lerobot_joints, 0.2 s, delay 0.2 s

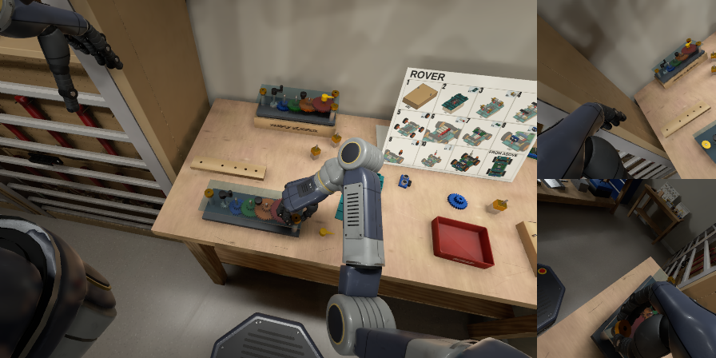R joints -36 28 27 84 26 -112 -88, 402 6 91, 0 0 -100, -34 94 0, 17, tips 16 30 124, 24 60 125, 6 63 126, -10 43 56, -22 42 50. L joints 70 80 -31 105 75 -115 18, 406 374 434, 0 0 -100, -100 0 0, 96, tips 15 12 123, 21 -106 124, 4 -106 125, -13 -107 122, -28 -104 102. Torso joints 655. Base. Head 12 55. Camera 103 17 685, 56 12 -82, 21 -98 0
{"right_j1.pos": -35.9, "right_j2.pos": 28.5, "right_j3.pos": 26.9, "right_j4.pos": 83.6, "right_j5.pos": 26.3, "right_j6.pos": -112.4, "right_j7.pos": -88.1, "right_grip.pos": 17, "right_thumb_x.pos": 15.9, "right_thumb_y.pos": 30.1, "right_thumb_z.pos": 124.0, "right_index_x.pos": 23.8, "right_index_y.pos": 60.4, "right_index_z.pos": 125.2, "right_middle_x.pos": 6.4, "right_middle_y.pos": 63.0, "right_middle_z.pos": 125.5, "right_ring_x.pos": -9.9, "right_ring_y.pos": 43.2, "right_ring_z.pos": 55.6, "right_little_x.pos": -21.6, "right_little_y.pos": 41.7, "right_little_z.pos": 50.4, "left_j1.pos": 70.0, "left_j2.pos": 79.8, "left_j3.pos": -31.2, "left_j4.pos": 105.1, "left_j5.pos": 74.6, "left_j6.pos": -115.2, "left_j7.pos": 17.8, "left_grip.pos": 100, "left_thumb_x.pos": 15.1, "left_thumb_y.pos": 12.0, "left_thumb_z.pos": 123.1, "left_index_x.pos": 21.1, "left_index_y.pos": -105.7, "left_index_z.pos": 124.2, "left_middle_x.pos": 4.0, "left_middle_y.pos": -106.2, "left_middle_z.pos": 125.3, "left_ring_x.pos": -12.5, "left_ring_y.pos": -106.9, "left_ring_z.pos": 121.5, "left_little_x.pos": -28.1, "left_little_y.pos": -104.4, "left_little_z.pos": 102.2, "t1.pos": 655.0, "forward.pos": 0.0, "left.pos": 0.0, "turn_left.pos": 0.0, "pan.pos": 12.0, "tilt.pos": 55.1}

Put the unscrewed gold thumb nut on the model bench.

{"right_j1.pos": -36.0, "right_j2.pos": 28.5, "right_j3.pos": 27.7, "right_j4.pos": 87.1, "right_j5.pos": 26.3, "right_j6.pos": -113.2, "right_j7.pos": -84.0, "right_grip.pos": 2, "right_thumb_x.pos": 14.7, "right_thumb_y.pos": 41.3, "right_thumb_z.pos": 120.9, "right_index_x.pos": 22.6, "right_index_y.pos": 55.2, "right_index_z.pos": 124.1, "right_middle_x.pos": 6.3, "right_middle_y.pos": 57.2, "right_middle_z.pos": 123.6, "right_ring_x.pos": -10.0, "right_ring_y.pos": 43.5, "right_ring_z.pos": 55.4, "right_little_x.pos": -20.9, "right_little_y.pos": 40.9, "right_little_z.pos": 51.1, "left_j1.pos": 70.0, "left_j2.pos": 79.8, "left_j3.pos": -31.1, "left_j4.pos": 105.2, "left_j5.pos": 74.6, "left_j6.pos": -115.3, "left_j7.pos": 17.9, "left_grip.pos": 100, "left_thumb_x.pos": 15.0, "left_thumb_y.pos": 12.0, "left_thumb_z.pos": 123.1, "left_index_x.pos": 21.1, "left_index_y.pos": -105.7, "left_index_z.pos": 124.2, "left_middle_x.pos": 4.0, "left_middle_y.pos": -106.2, "left_middle_z.pos": 125.3, "left_ring_x.pos": -12.5, "left_ring_y.pos": -106.9, "left_ring_z.pos": 121.5, "left_little_x.pos": -28.1, "left_little_y.pos": -104.4, "left_little_z.pos": 102.2, "t1.pos": 655.0, "forward.pos": 0.0, "left.pos": 0.0, "turn_left.pos": 0.0, "pan.pos": 11.9, "tilt.pos": 55.0}
